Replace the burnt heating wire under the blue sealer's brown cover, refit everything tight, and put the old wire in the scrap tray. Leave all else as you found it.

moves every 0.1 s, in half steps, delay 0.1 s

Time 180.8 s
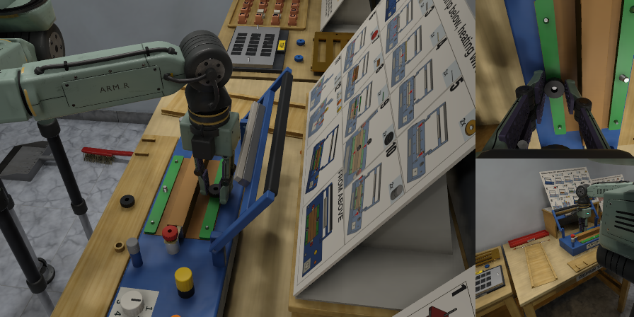C540 R484645401500600500404500526026e396588385

hold
R500500500
hold
hold
hold
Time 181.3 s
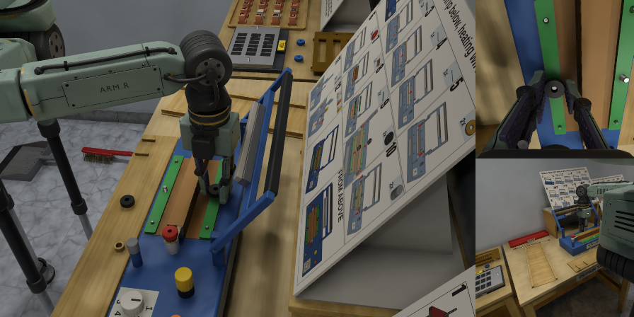C540 R484646401499600500404500526025e396588385

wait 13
R500500500500492500500
R500500500500480500500
R500500500500472500500
R500500500502470500500
R500500500502470500500
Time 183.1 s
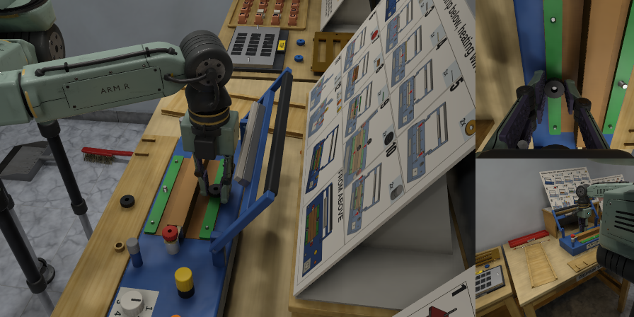C540 R484646401499600500401499514025e396589385

R500500500500470500500
R500500500500470500500
R500500500500468500500
R500500502500470500500
R500500502500470500500
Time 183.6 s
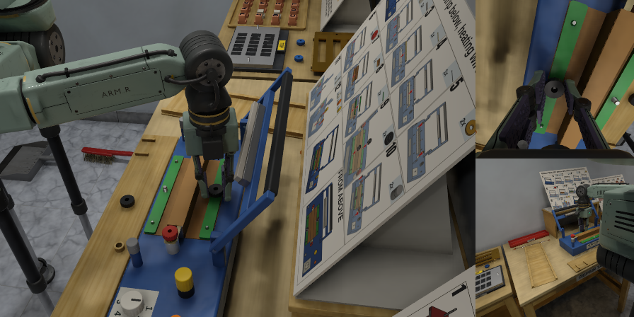C540 R484645401499600500401499485025e396592384

R500500500500470500500
R500500500500468500500
R500500500500470500500
R500500500500470500500
R500500500500470500500
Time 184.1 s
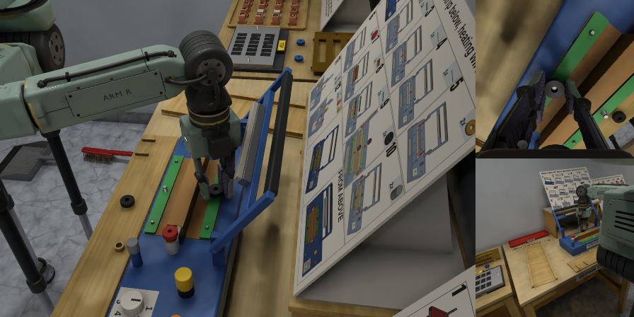C540 R484645401499600500410499457025e397595383

R500500500500470500500
R500500500500470500500
R500500500502470500500
R500500500502476500500
hold
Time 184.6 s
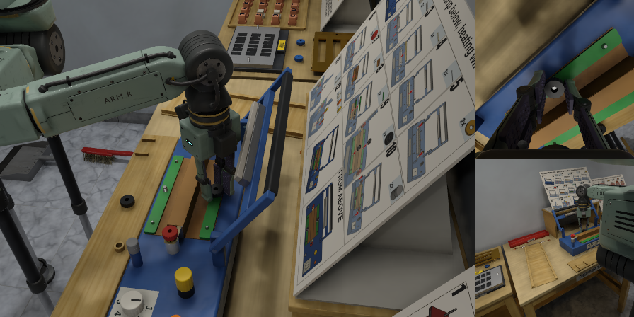C540 R484645401499600500426499433025e397597383

hold
R500500502500496500500
R500500500500468500500
R500500500500440500500
R502500500500428500500
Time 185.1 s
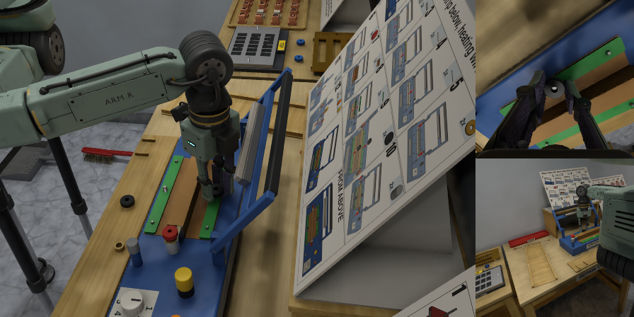C540 R484645401499600500437499423025e397599383

R502500500500426500500
R502500500502426500500
R500498500502430500500
R500498500500456498500
R500498500500484498500
